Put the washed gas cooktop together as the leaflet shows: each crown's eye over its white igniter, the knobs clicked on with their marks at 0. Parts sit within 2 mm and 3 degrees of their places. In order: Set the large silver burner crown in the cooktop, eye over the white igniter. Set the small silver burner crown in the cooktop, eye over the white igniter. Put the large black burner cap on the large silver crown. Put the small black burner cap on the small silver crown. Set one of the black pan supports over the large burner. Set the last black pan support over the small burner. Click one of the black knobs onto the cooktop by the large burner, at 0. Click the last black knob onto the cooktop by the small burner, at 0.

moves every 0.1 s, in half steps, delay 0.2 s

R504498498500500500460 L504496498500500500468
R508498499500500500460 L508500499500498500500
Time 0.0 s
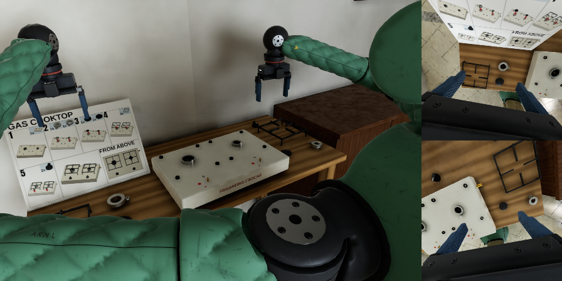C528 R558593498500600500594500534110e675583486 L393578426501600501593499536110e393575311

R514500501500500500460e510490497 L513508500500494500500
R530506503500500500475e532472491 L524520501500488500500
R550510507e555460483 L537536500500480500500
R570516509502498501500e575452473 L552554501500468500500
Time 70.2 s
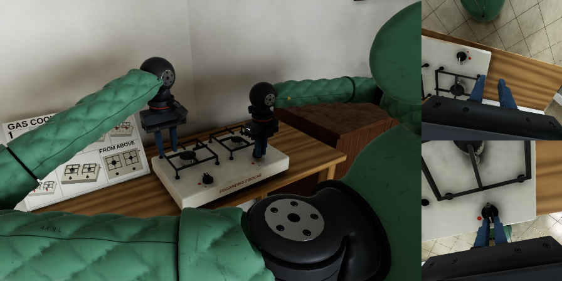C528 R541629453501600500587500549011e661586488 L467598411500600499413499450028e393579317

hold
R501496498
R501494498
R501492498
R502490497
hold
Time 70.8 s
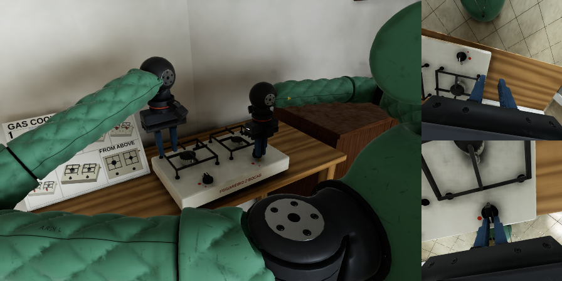C528 R540629453500600500587499549011e661586488 L467598411499600499413499450028e393578317

hold
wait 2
R503500500
R503504500
R503506500
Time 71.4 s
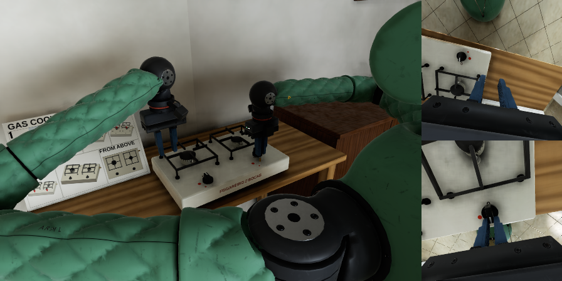C528 R541628453500600500587499549011e660585488 L467598411499600499413499450028e393578317

R503506500
R501506498
R501510498
R501514498
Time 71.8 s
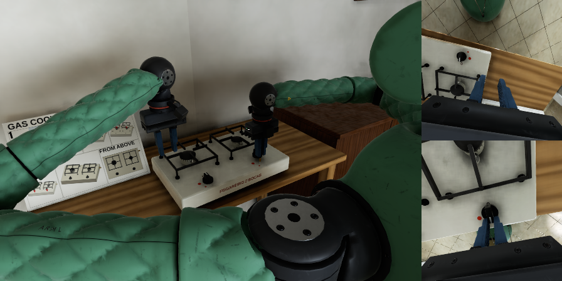C528 R541629453500600500587500549011e661586488 L467598411499600499413499450028e393578317

R503498500
hold
hold
hold
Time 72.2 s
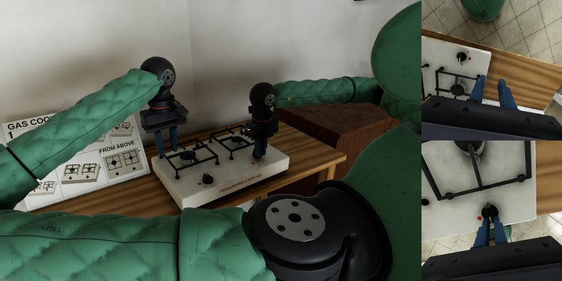C528 R541629453500600500587499549011e660586488 L467598411499600499413499450028e393578317

hold
hold
R502496497
R502492497
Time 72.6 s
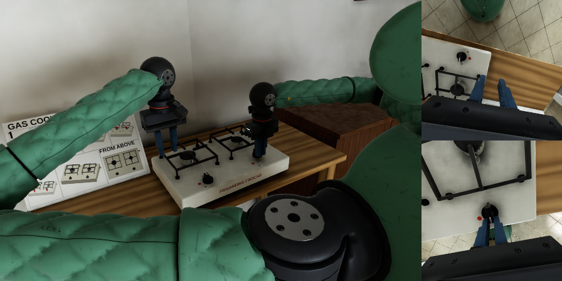C528 R541629453500600500587500549011e661586488 L467598411499600499413499450028e393578317

R501490498
R501490498
hold
hold
hold
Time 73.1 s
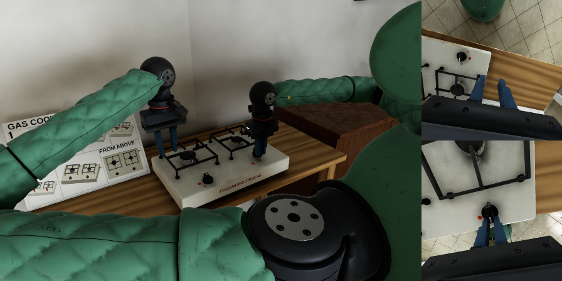C528 R540628453500600500587499549011e660585488 L467598411499600499413499450028e393578317

R501496498499506502500
R501496498499514502500
R503496500500526500500
R502496501500538500500
R502494501500552500500
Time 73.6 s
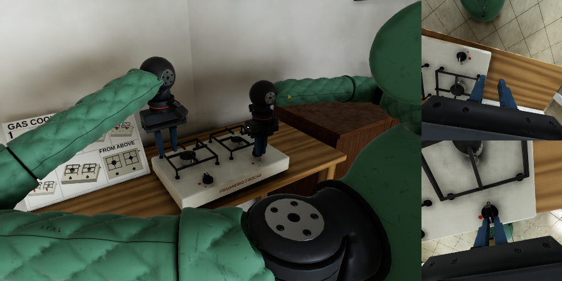C528 R540627453500600500590500545011e661586488 L467598411499600499413499450028e393578317

R502494501500564500500
R500494500500568500500
R499494502500568500500e494494501
R500494503500568500500
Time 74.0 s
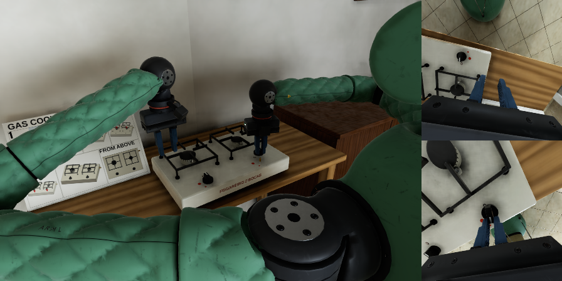C528 R540627453500600500600500509011e660585488 L467598411499600499413499450028e393578317

R500494503502570501500
R502498501502570501500
R502496501500568500500
R502496501500570500500
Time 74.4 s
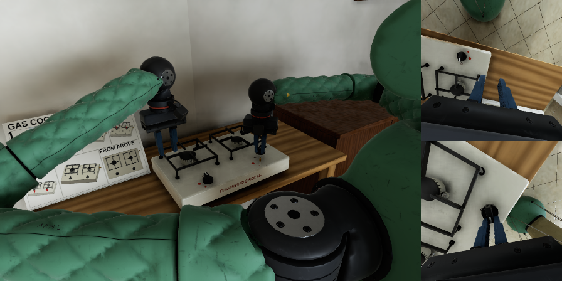C528 R540626454500600500591500459011e660584489 L467598411499600499413499450028e393578317

R500496500500570500500e496496502
R500496500500570500500
R502496501500568500500
R502496501502568501500
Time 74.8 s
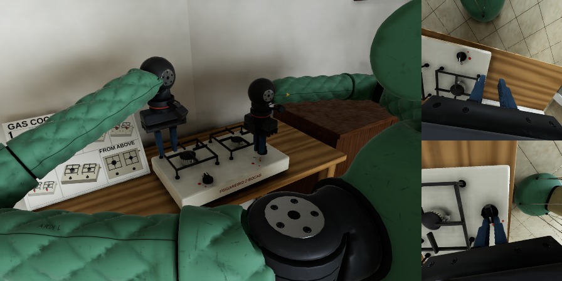C528 R539626455500600500559500419011e660583489 L467598411499600499413499450028e393578317

R502498501502570501500
R502498501500570500500
R502498501500572500500
R500500500500570500500e494498501
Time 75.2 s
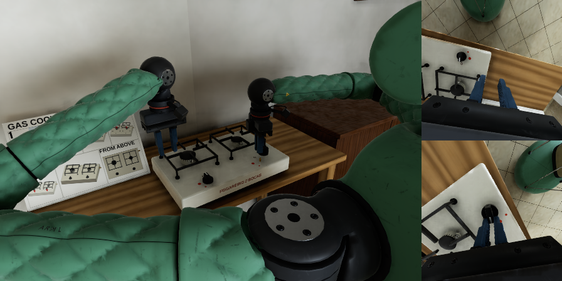C528 R539626455500600500512500401011e660582489 L467598411499600499413499450028e393578317

R499500502500570500500
R502498501500568500500
R502500501502566501500
R502500501502560501500
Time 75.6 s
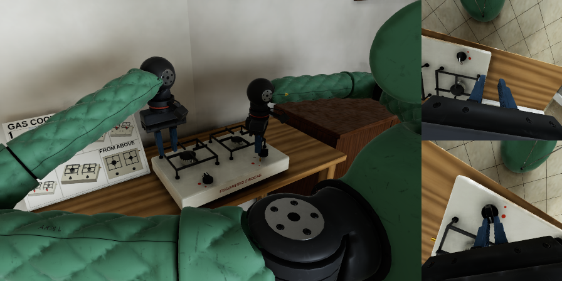C528 R538626456500600500461500408011e660581489 L467598411499600499413499450028e393578317

R502498501500554500500
R502498501500544500500
R502498501500534500500e493496500
R500498500500522500500
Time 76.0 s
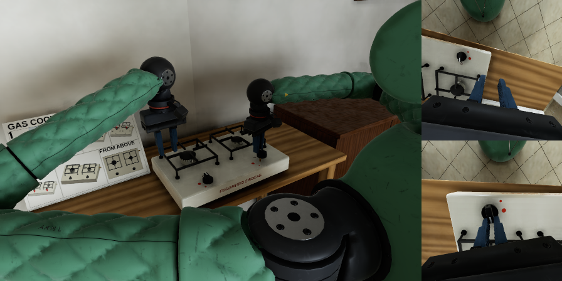C528 R539627456500600500424500435011e660581489 L467598411499600499413499450028e393578317

R501496498500514500500
hold
hold
R503498500
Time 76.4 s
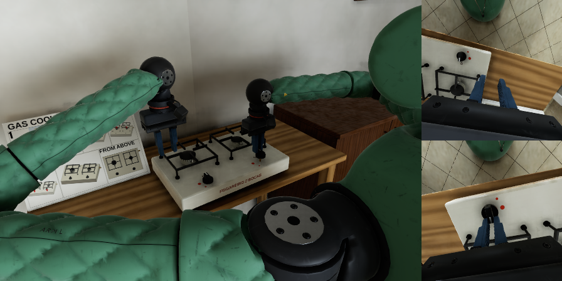C528 R538627457500600500413500450011e659580489 L467598411499600499413499450028e393579317

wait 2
R501500498
R500502500499500502500
R502506501
R503506500
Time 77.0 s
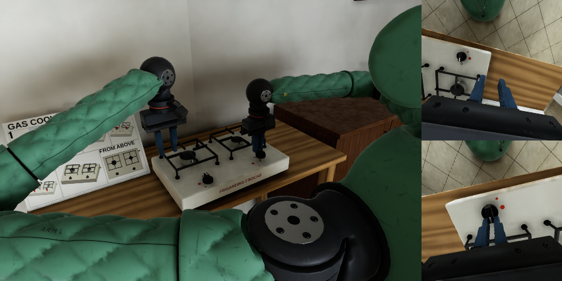C528 R538627457500600500413500451011e659580489 L467598411499600499413499450028e393579317

R503508500
R501508498
R503508500
R503506500
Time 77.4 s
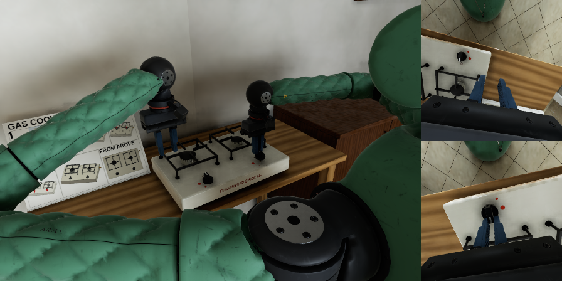C528 R538629457500600500413500451011e660582489 L467598411499600499413499450028e393579317

R503506500
R501506498
R501508498
R504508498
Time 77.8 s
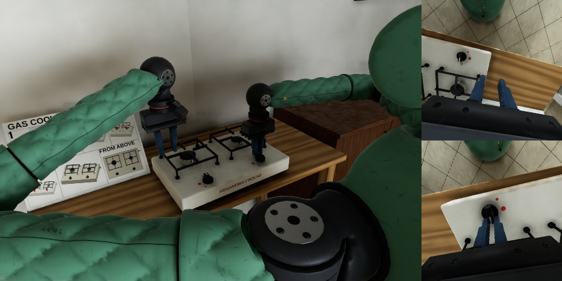C528 R538631457500600500413500451011e660583489 L467598411499600499413499450028e393579317

R504506498
R503508500
hold
R503498500
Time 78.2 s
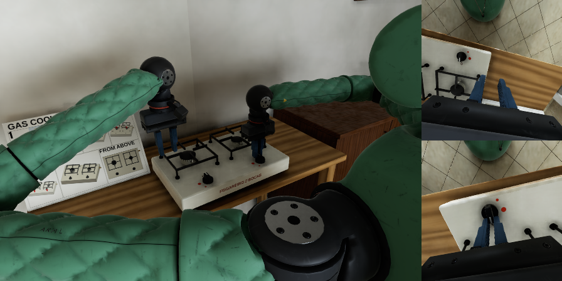C528 R538632457500600500413500451011e660584489 L467598411499600499413499450028e393579317

hold
hold
hold
hold
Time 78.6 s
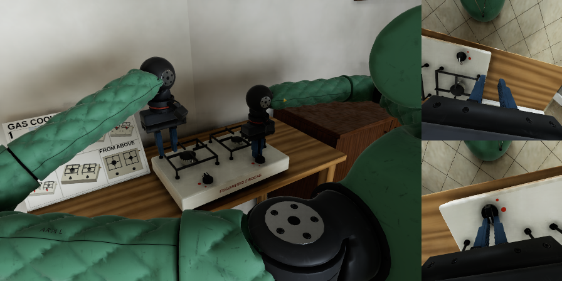C528 R538632457500600500413500451011e660584489 L467598411500600499413499450028e393579317

hold
R503496500
hold
hold
R504494498
hold
hold
hold
R504496498
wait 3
R504496498500500500540 L503498500500500500532
R504496498500500500540
R504496498500500500540
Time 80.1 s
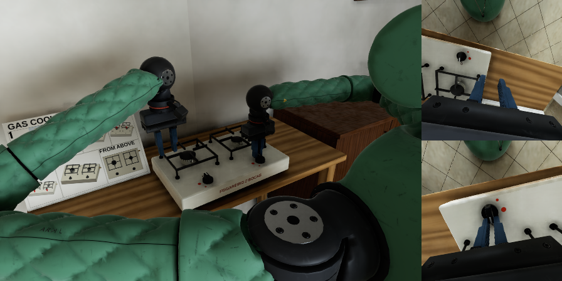C528 R538632457500600500413500451011e660584489 L467598411499600499413499450028e393579317

R503498500500500500540
R501498498500500500521
hold
R501494498
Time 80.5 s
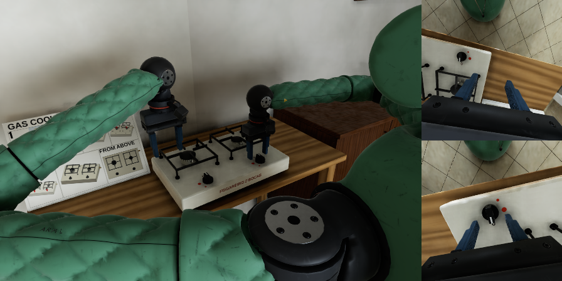C528 R538632457500600500413500451059e660584489 L467598411500600499413499450060e393579317

R503484500
R503470500
R503454500
R504440498
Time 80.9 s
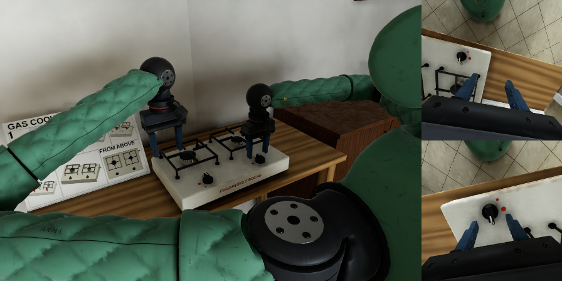C528 R538630457500600500413500451059e660583489 L467598411500600499413499450060e393579317

R505422494 L502496497
R510408487
R515402476
R523404469
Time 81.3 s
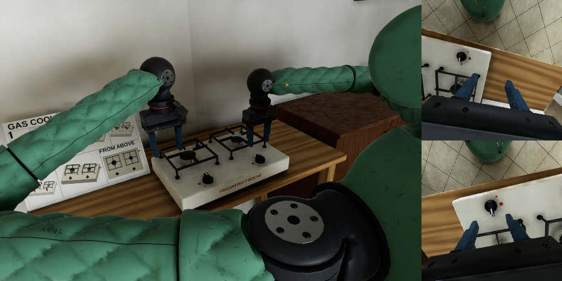C528 R539616457500600500413500451059e660577488 L467598411500600499413499450060e393579317

R531410461e508452493
R540430455e516460492
R544448448e516470492
R542468449
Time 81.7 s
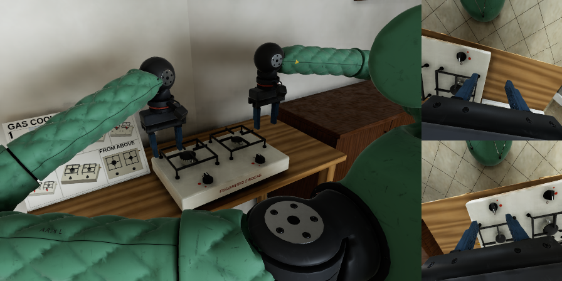C528 R544597450500600500413500451059e661566487 L467598411500600499413499450060e393579317

R535488459
R527504470498500499500
R517510483
R509508492
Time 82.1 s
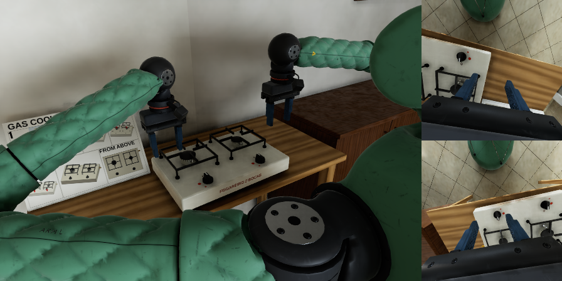C528 R552592440500600500413500451059e666561486 L467598411500600499413499450060e393579317

hold
hold
R503498500
hold
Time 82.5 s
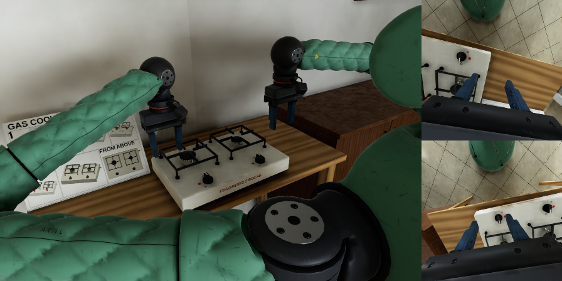C528 R553594439500600500413500451059e667561485 L467598411500600499413499450060e393579317

hold
hold
hold
hold
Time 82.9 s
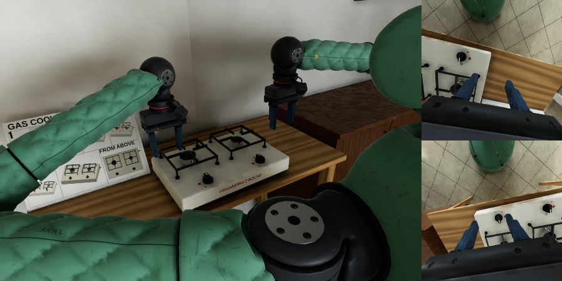C528 R553594439500600500413500451059e667562485 L467598411500600499413499450060e393579317

hold
hold
hold
hold
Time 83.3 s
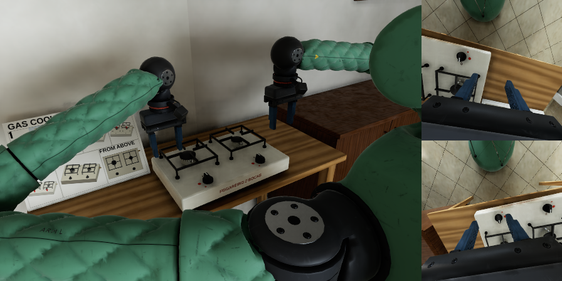C528 R553594439500600500413500451059e667562485 L467598411500600499413499450060e393579317

done
